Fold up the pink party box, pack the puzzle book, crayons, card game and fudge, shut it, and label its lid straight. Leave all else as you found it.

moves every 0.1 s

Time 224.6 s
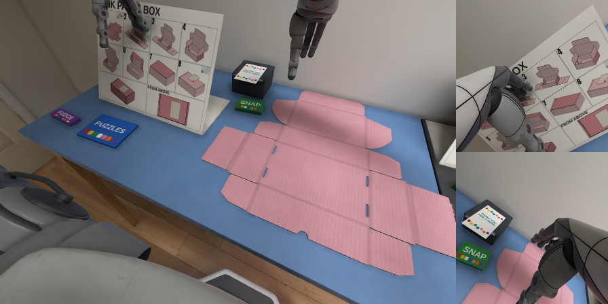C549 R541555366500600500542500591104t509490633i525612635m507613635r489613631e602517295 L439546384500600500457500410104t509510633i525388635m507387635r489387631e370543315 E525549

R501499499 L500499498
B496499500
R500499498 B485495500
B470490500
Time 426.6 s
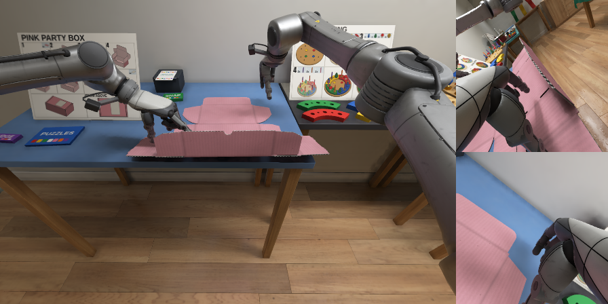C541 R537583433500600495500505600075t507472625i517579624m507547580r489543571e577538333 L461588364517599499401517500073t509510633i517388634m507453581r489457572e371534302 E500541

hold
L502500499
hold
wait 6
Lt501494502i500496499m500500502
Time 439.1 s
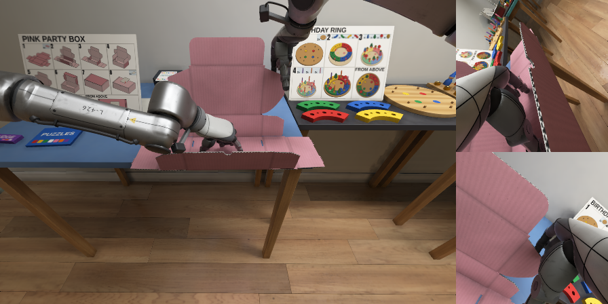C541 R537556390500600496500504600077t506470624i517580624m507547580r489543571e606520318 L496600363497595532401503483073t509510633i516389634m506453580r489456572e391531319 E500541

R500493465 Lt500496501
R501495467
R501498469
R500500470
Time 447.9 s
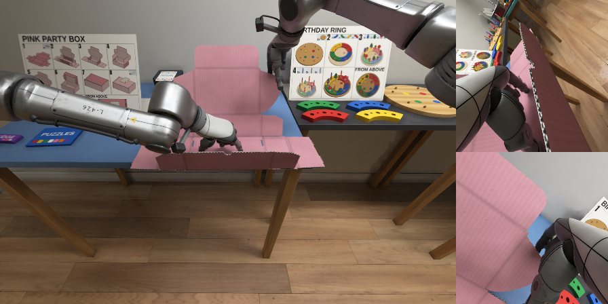C541 R538564410501600494500506600077t506470624i517579624m507547580r489543571e596526325 L497600363497595532401502483072t509509632i516389634m506453580r489456572e391530319 E500541

R499509510
hold
hold
hold
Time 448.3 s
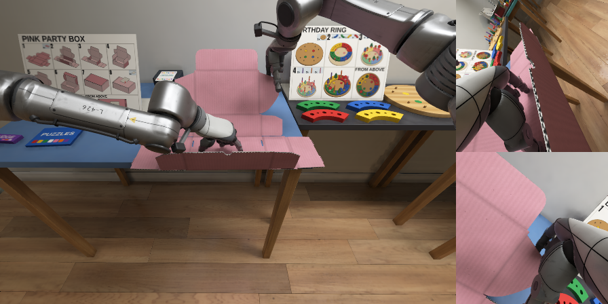C541 R537567412500600494500506600077t506470624i517579624m507547580r489543571e595528326 L496600363497595531401502483072t509509632i516389634m506453580r489456572e391530319 E500541

hold
R500500500 L498507499
hold
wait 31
L497496501t501492503i504518505
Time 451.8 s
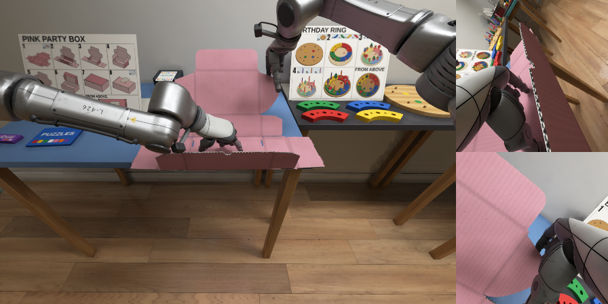C541 R537567412500600495500505600077t506470624i517579624m507547580r489543571e595528326 L496600363497595531401502483071t509508633i517389635m506453580r489456572e391530319 E500541

L493487503
L486486504498498501500t501497501i502513503
L479488502497496500500t500501499i498496499
L474492502496495500500i497488497
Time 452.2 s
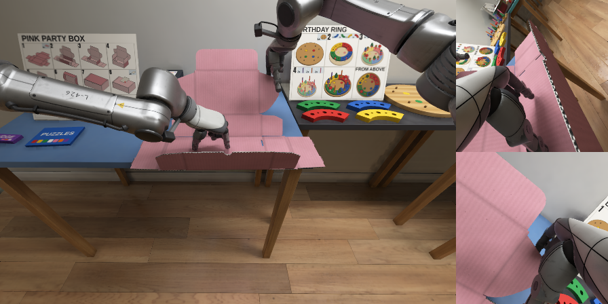C541 R537567412500600495500505600077t506470624i517579624m507547580r489543571e595528325 L489595364495596528402501479059t510503634i519403638m506453580r489456572e388525315 E500541

L473494502495495500500t500502499i497488497
L473496502495495499500
L472496502495494499500i499493498e487492486
L469496502495494500500
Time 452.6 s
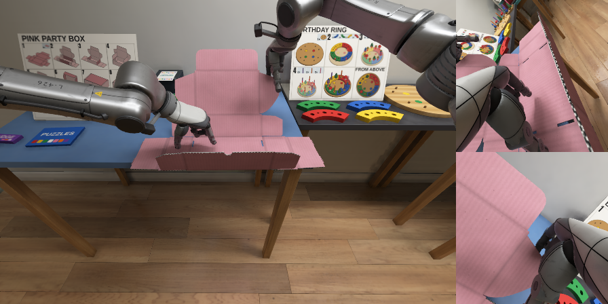C541 R537567412500600495500505600077t506470624i517579624m507547580r489543571e595528325 L477594365495598520404501471063t510505634i517397637m506453580r489456572e381522308 E500541

L468495503495494500500
L466496503495494499500
L465496502494493499500
L465497502494493499500
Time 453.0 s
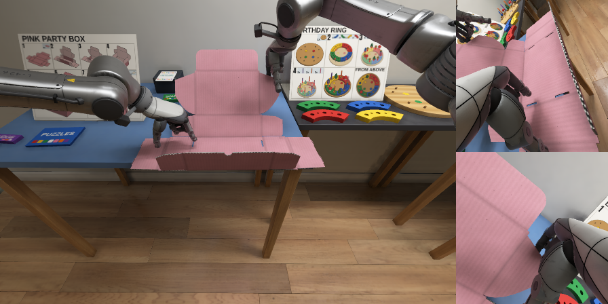C541 R537567412500600495500505600077t506470624i517579624m507547580r489543571e595528325 L462592366495599511407500462064t510505634i517397637m506453580r489456572e374520300 E500541

L467498502495492499500
L476500502496489499500e493498490
L485501502498487500500
L490501502499486500500
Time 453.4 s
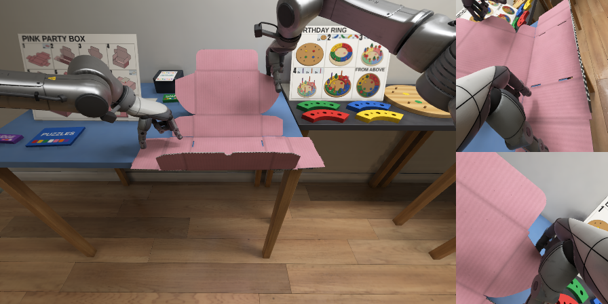C541 R537567412500600495500505600077t506470624i517579624m507547580r489543571e595528325 L452593368495600506415499447064t510505634i517397637m506453580r489456572e370520295 E500541

L491501502499485499500
L492502501499486499500
L492502501499486499500
L492501501500486499500
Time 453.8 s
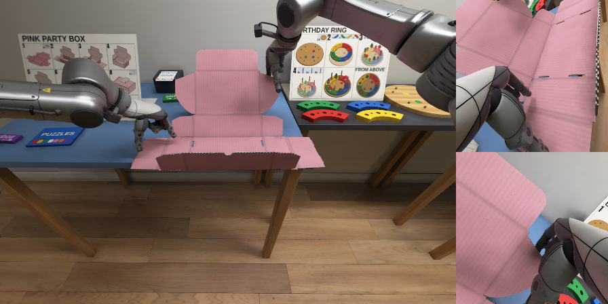C541 R537567412500600495500505600077t506470624i517579624m507547580r489543571e595528325 L448594369496600503429499430064t510505634i517397637m506453580r489456572e368521292 E500541

L492501501500487499500
L493501501499488499500
L494501501499488500500
L494501501500489500500
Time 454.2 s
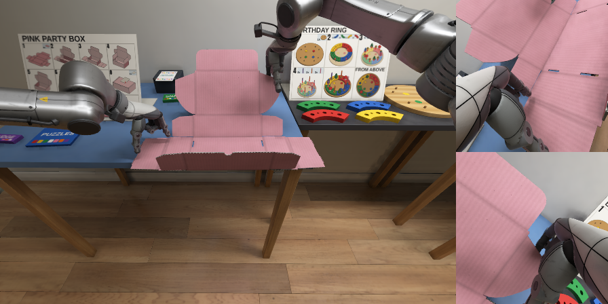C541 R537567412501600495500505600077t506470624i517579624m507547580r489543571e595528325 L445595370497600501443499418064t510505634i517397637m506453580r489456572e367522291 E500541

L494501501500489499500
L494501500499489499500
L494502500499490499500
L495508500500493500500e501503503
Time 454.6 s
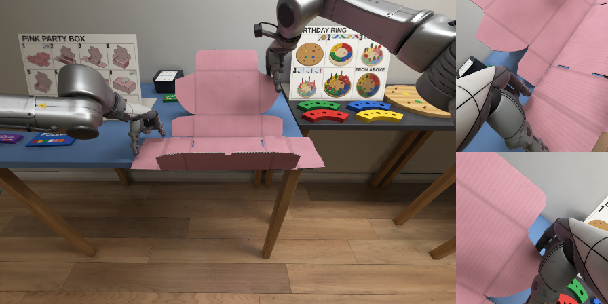C541 R537567412501600495500505600077t506470624i517579624m507547580r489543571e595528325 L442596370499600500456499410064t510505634i517397637m506453580r489456572e365524291 E500541

L497513500500496500500
L499509499500498500500
L500503499
hold
Li499495498
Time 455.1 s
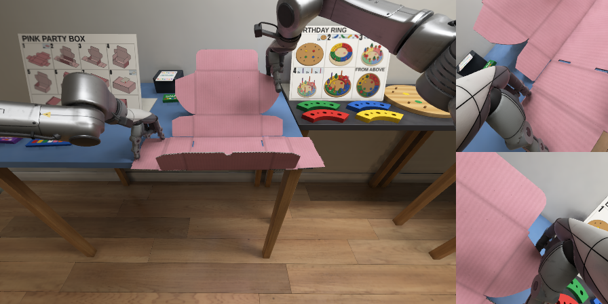C541 R537567412501600495500505600077t506469624i517579624m507547580r489543571e595528326 L441599370499600500459499409064t510505634i516396637m506453580r489456572e365525291 E500541

Li499495498
L501501499i499494497
L501503499i500493497
L501504499501500499500i500492496
L500499499500500500500i500491495
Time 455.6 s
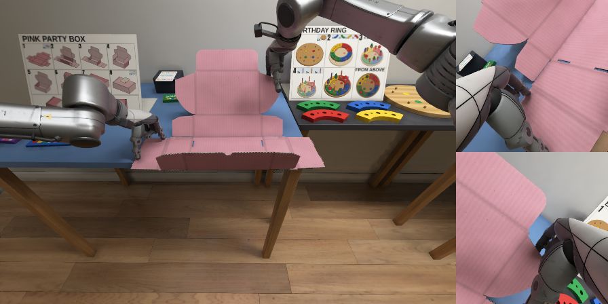C541 R537567412500600495500505600077t506469624i517579624m507547580r489543571e595528326 L442600371499600501459500409066t510505634i516393636m506453580r489456572e365526291 E500541

Li501491495
L501499500500500500500i500497499
Li500504503
Li500507504
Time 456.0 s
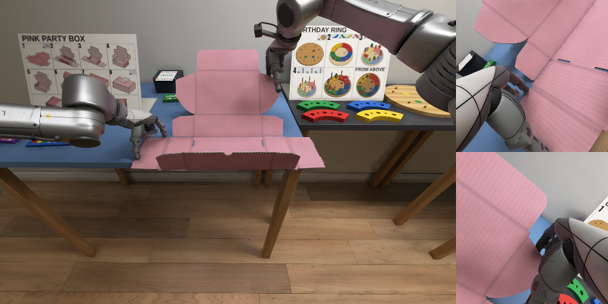C541 R537567412501600495500505600077t506469624i517579624m507547580r489543571e595528325 L442600370499600500459499409069t510505634i516387633m506453580r489456572e365526291 E500541

hold
hold
L500501499i500503501
L500504499
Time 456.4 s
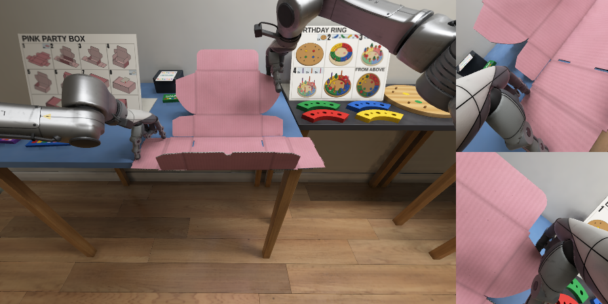C541 R537567412501600495500505600077t506469624i517579624m507547580r489543571e595528325 L441600371499600500459500409066t510505634i516391635m506453580r489456572e365526291 E500541

L500506499
L500507498
L499508498i501503500
L499509498
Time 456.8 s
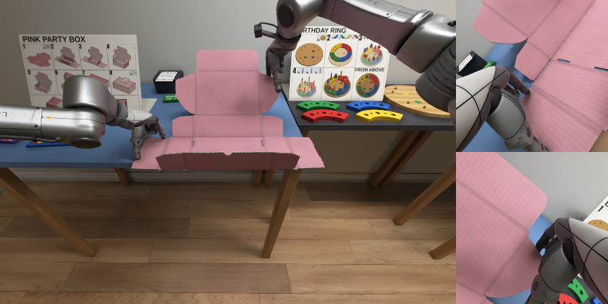C541 R537567413500600495500505600077t506469624i517579624m507547580r489543571e595528326 L441600371499600500458500409067t509505634i516392635m506453580r489456572e365526292 E500541

L499509498500499499500
L499508498
Li501504501
hold
Li501504502
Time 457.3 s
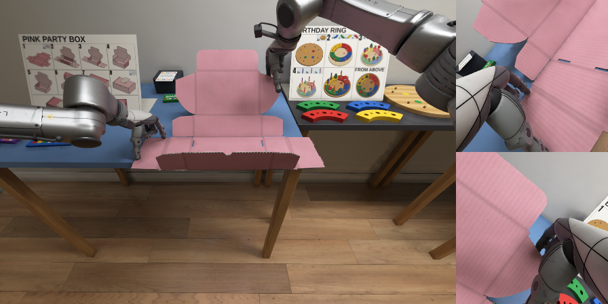C541 R537567413500600495500505600077t506469624i517579624m507547580r489543571e595528326 L441600371499600500459500409067t509506633i516392635m506453580r489456572e365526292 E500541

Lt500498501
Li501505501
Lt500496501i500505501
L499509497t500486502i500513503m500500498r500500498
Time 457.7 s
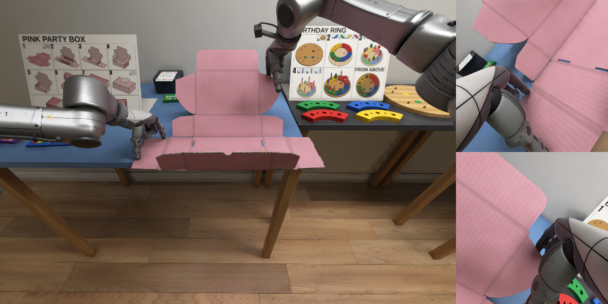C541 R537567413500600495500505600077t506469624i517579624m507547580r489543571e595528326 L441600371499600500459500409067t509506634i516392635m506453580r489456571e365526292 E500541

L499509496t501473501i501526503m500500496r500500497
L499509495t501464500i502536502r500500497
Lt501465500m500500497r500500497
L499509496t501467500m500500497r500500497
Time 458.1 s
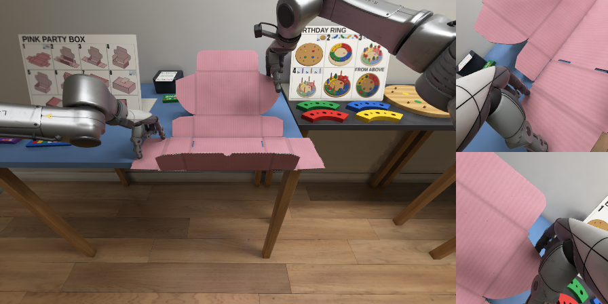C541 R537567413500600495500505600077t506469624i517579624m507547580r489543571e595528326 L441600371499600499459499409058t511498635i515393636m506453576r489456567e365526292 E500541

L499509496t501470499m500500497r500500497
Lt501473499i503534501m500500497r500500497
L498509497t500475499i502532501m500500497r500499497
Lt500479499i503528501m500500497r500499497
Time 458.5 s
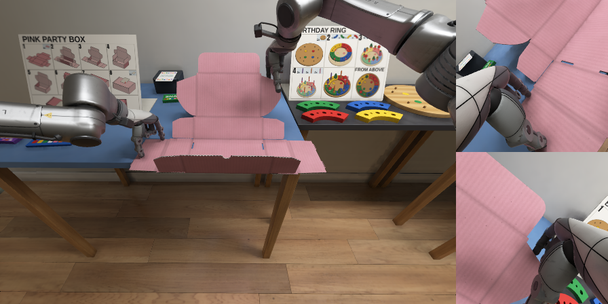C541 R537567413500600495500505600077t506469624i517579624m507547580r489543571e595528326 L442599371499600499459499409050t512492635i515398637m507453571r489456563e365526292 E500541

L498510497t499486500i502522501m501500497r500499497
Lt499491500i502516501
Lt499495500i501512501m500499498r500499498
R498496497 Lt499498500i501509501r500498499
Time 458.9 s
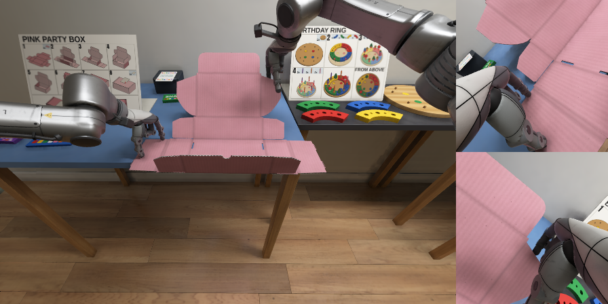C541 R537567412500600495500505600077t506469624i517579624m507547580r489543571e595528326 L442599371499600499459499409051t512492635i515398636m507452568r489454560e365526292 E500541

R496492493 L498509497t499500500i501507501m500498499
R497489488500500501500 Lt498502500i501505501
R498488485 Lt498505499i501503500m500500501r500500501
R500487482 Lt498506499i501501500m500501502r500501502
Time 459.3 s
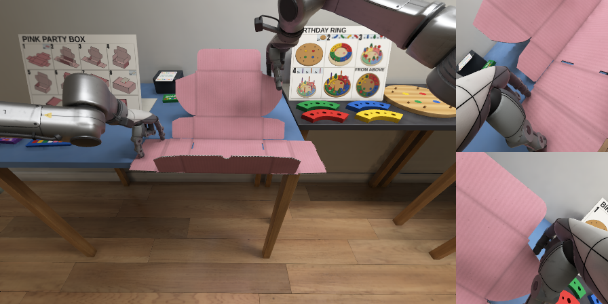C541 R536563407500600495500505600077t506469624i517579624m507547580r489543571e597526324 L442599371499600499459499409051t511492635i515398636m507451568r489453561e365526292 E500541

R500486478 Lm500501503r500502503
R500485472 Lt499504499i501503500m500501504r500502503
R498484468 Lm500501504r500501504
R498486464 L498508497t499505500m500500504
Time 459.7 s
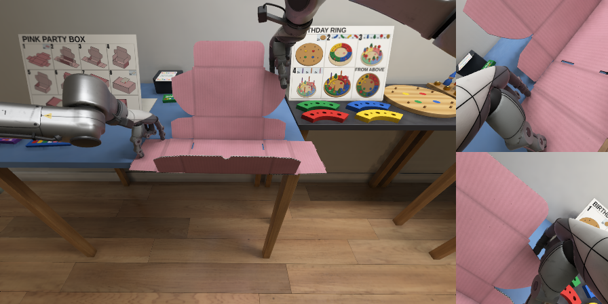C541 R536556395499600496500504600077t506469624i517579624m507547580r489543571e603521320 L442600370499600499459499409051t512493634i516397635m507453573r489455565e365526292 E500541

R498488460 Lt499505500i500503500m500500503r500501503
R498492459 Li500502500m500500503r500501503
R499495459 L498509497m500500503
R499499459 Lt499505500r500500502
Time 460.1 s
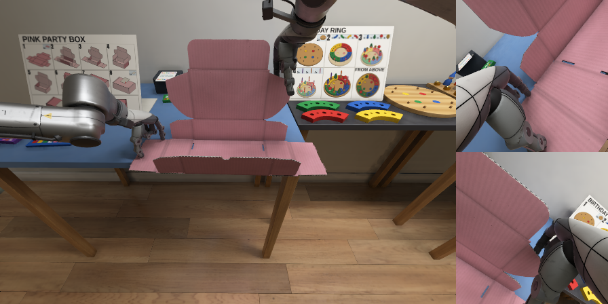C541 R536553377499600496500504600077t506469624i517579624m507547580r489543571e610518314 L442600370499600499459499409052t511493634i516397635m507453577r489456568e365526292 E500541

R500503457
R500507459 L498509498m500500501
R500510461 Lr500500501
R499512465
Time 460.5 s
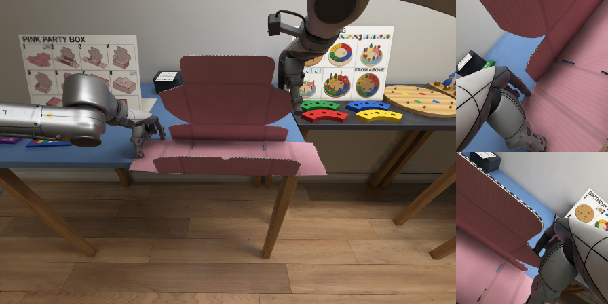C541 R536557360499600496500504600077t506469624i517579624m507547580r489543571e617517309 L442600371499600499459499409052t511493634i516398635m507453578r489456570e365526292 E500541

R498514468
R499516471
R501516475 Lt499505500
R501516478
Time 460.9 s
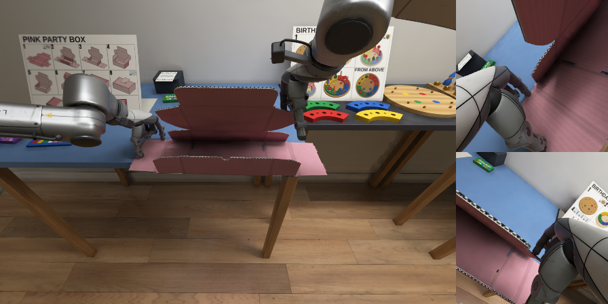C541 R536564348499600495500505600077t506469624i517579624m507547580r489543571e620518306 L442600371499600499459499409052t511493634i516398635m507453578r489456570e365526292 E500541

R500515481 Lm500500501
R500513484
R500512486
R500508491
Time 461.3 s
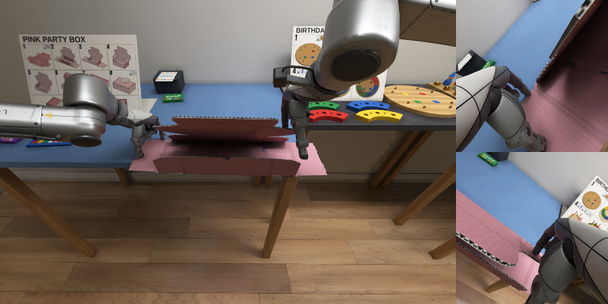C541 R536570342499600495500505600077t506469624i517579624m507547580r489543571e622519305 L442600371499600499459499409052t511493634i516398635m507453579r489456570e365526292 E500541

hold
hold
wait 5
R498500500
hold
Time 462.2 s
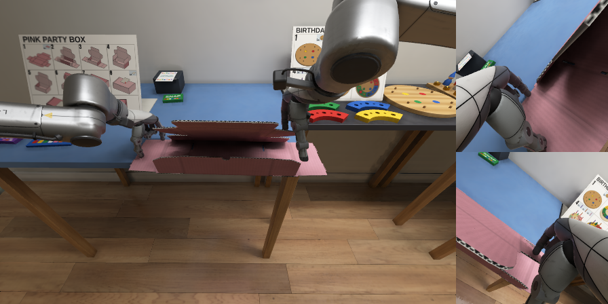C541 R536570342499600495500505600077t506469624i517579624m507547580r489543571e622520305 L442600371499600499459499409052t511493634i516398635m507453579r489456570e365526292 E500541

R499499499
Lt499503499i500503500
Lt499507499i500499500
R500502499 Lt499503500i500503501
R500504497500499499500 Lt499506500i500500501
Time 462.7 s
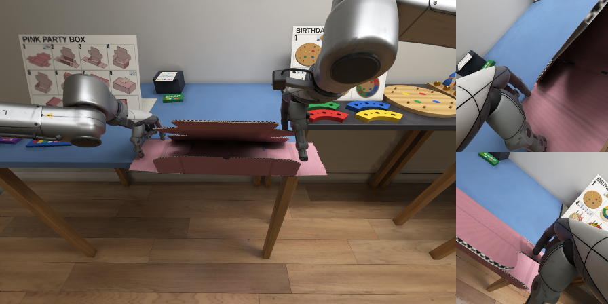C541 R536570341499600495500505600077t506469624i517579624m507547580r489543571e622520305 L442600371499600499459499409052t511493634i516398635m507453579r489456570e365526292 E500541

R499506494
R499506493e499499500
R499506493
R499506493
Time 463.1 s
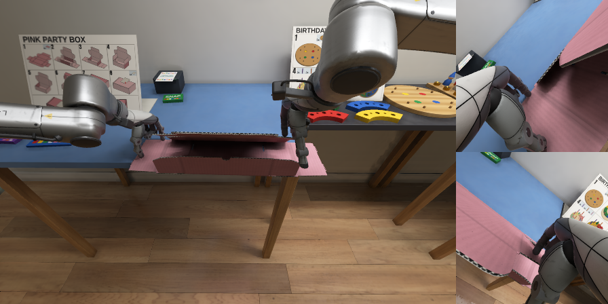C541 R536573339500600495499505600077t506469624i517579624m507547580r489543571e622520305 L442600371499600499459499409052t511493634i516398636m507453579r489456570e365526292 E500541

R500507493
R500507494
R499506495
R499505496
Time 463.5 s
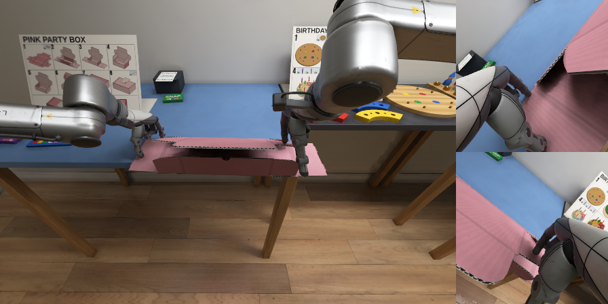C541 R536576337500600495499505600078t506469624i517579624m507547580r489543571e622521305 L442600371499600499459499409052t511494634i516398636m507453579r489456570e365526292 E500541

R499503497
R498502498
hold
hold
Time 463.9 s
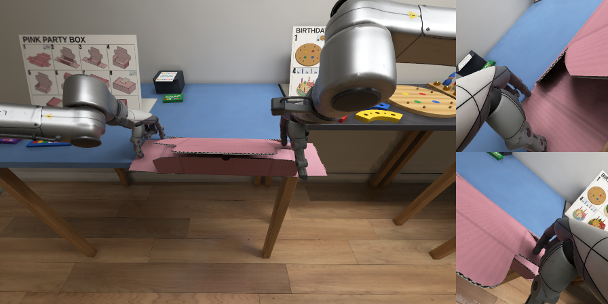C541 R535577336500600495499505600078t506469624i517579624m507547580r489543571e622521306 L442600371499600499459499409052t511494634i516398636m507453579r489456570e365526292 E500541

hold
hold
hold
R499493501500501500500
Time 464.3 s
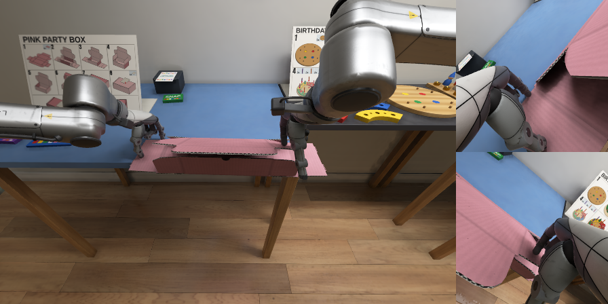C541 R535577336500600495499505600078t506469624i517579624m507547580r489543571e622521306 L442600371499600499459499409052t511494634i516398636m507453579r489456570e365526292 E500541

R498485503
R499481509
R500480516
R501479522
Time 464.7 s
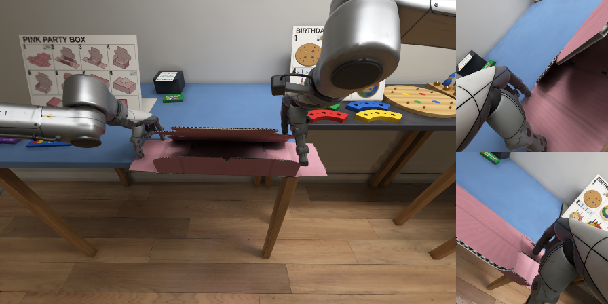C541 R535569340500600495500505600077t506469624i517579624m507547580r489543571e621519305 L442600371499600500459499409052t511494634i516398636m507453579r489456570e365526292 E500541

R501478526
R500477531
R499476537
R500478540
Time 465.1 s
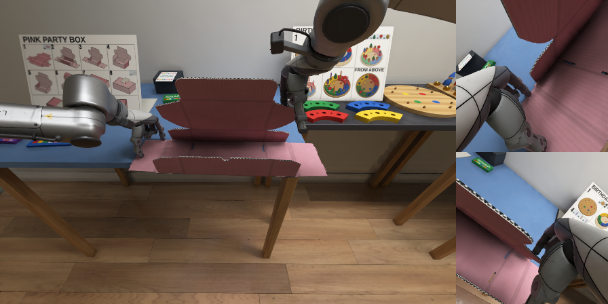C541 R536559354500600494500506600077t506469624i517579624m507547580r489543571e618517307 L442600371499600500459499409052t511494634i516398636m507453579r489456570e365526292 E500541

R501482541
R501487543
R501492545e486501512
R501498544
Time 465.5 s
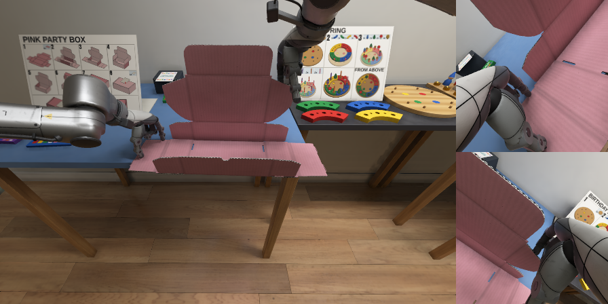C541 R537554373500600493500507600077t506469624i517579624m507547580r489543571e613517312 L442600371499600499459499409052t511494634i516398636m507453579r489456570e365526292 E500541

R501501539
R501505533
R500506528
R501507523
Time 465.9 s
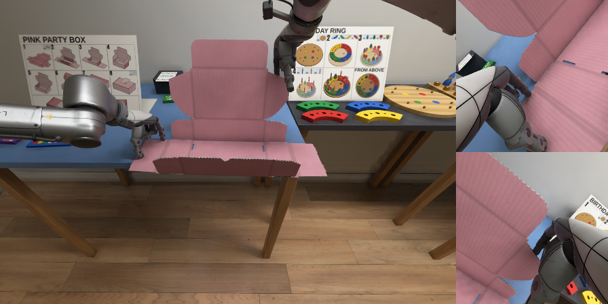C541 R537555388500600494500506600077t506469623i517579624m507547580r489543571e607520317 L442600370499600499459499409052t511494634i516398636m507453579r489456570e365526292 E500541

R501507518
R501505510
R500502503
hold
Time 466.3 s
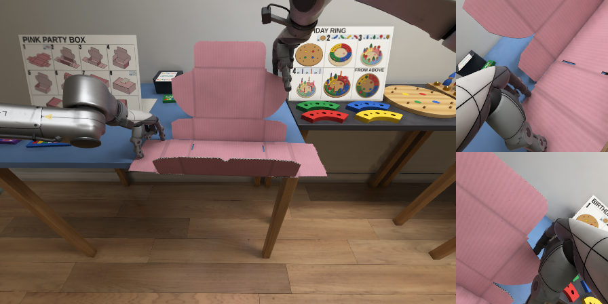C541 R538557393500600494500506600077t506469623i517579624m507547580r489543571e606521318 L442600370499600499459499409052t511494634i516398636m507453579r489456570e365526292 E500541

hold
R509497504t504530510i499518511 L499501498501502500500
R520496507t504528510i500520512 L501494498501504500500
R527495505t503521507i500521508 L505493498502507500500t499504500
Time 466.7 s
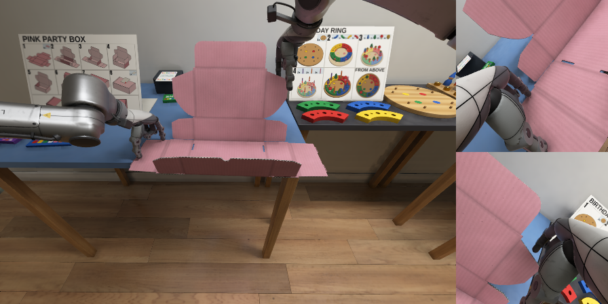C541 R542556394500600494500506600063t509491633i516595634m507547580r489543571e608522317 L442599370499600499456499410057t511499634i516398636m507453579r489456570e365525291 E500541

R530495500t500501501i500513501 L508495497502509500500t499503500i500499499m500500501r500500501
R500499498t499494499i500510499 L501498498500500500500
Rt499495499i500507498 L497500500i500499500
hold
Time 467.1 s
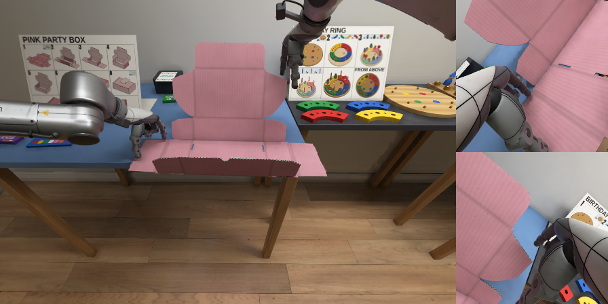C541 R545556395500600495500505600071t509491633i516610635m507547580r489543571e609522316 L443598370499600500453500411061t510502634i516397635m507453580r489456571e365525291 E500541

hold
Ri500501500
hold
hold
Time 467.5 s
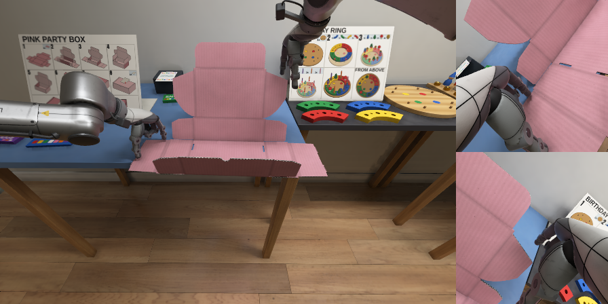C541 R545556395500600495500505600073t509490633i516612634m507547580r489543571e609522316 L443598370499600500453500411061t510502634i516397636m507453580r489456571e365525291 E500541

hold
hold
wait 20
R511499498 L503497498501504500500t500502500i500497500
R522498497 L506496497501509501500t499503500i500496500
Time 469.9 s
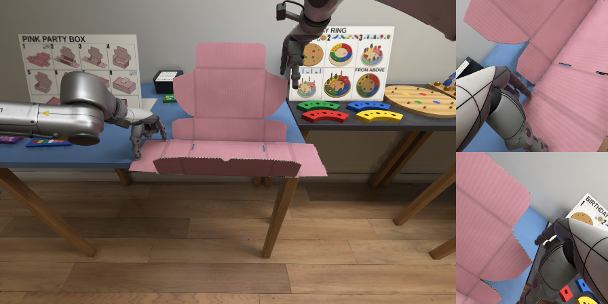C541 R547556395501600495500505600073t509490633i516612634m507547580r489543571e611522315 L443598370499600501451500413062t510502634i516396636m507453580r489456571e365525291 E500541

R530497495 L507496497501510501500
R531497492 L507496497501510501500
R529498484501500500500 L506496497501511501500
R525499475 L506496496501512501500
